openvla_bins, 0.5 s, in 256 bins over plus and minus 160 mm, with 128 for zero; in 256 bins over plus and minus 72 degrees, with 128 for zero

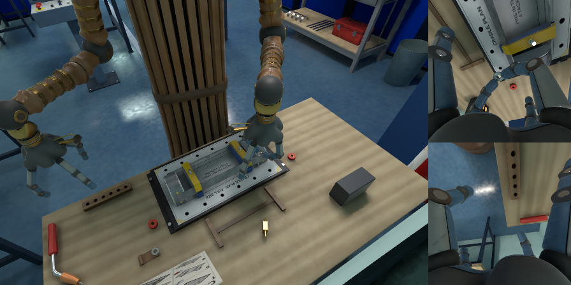R -532 113 831, 7 66 75, -45 69 -57, 149, tips 0 -84 179, 144 0 159, 0 85 179, -146 0 158. L 172 42 849, 7 66 75, -76 -45 47, 17, tips 0 18 162, 121 0 175, 0 -19 163, -121 0 174. Base. Camera 813, -6 -66 -75

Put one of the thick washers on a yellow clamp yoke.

128 128 128 128 128 128 195 128 128 128 128 128 128 128 128 128 128 128 128 79 97 165 127 120 118 3 128 128 128 128 128 128 128 128 128 128 128 128 128 128 128
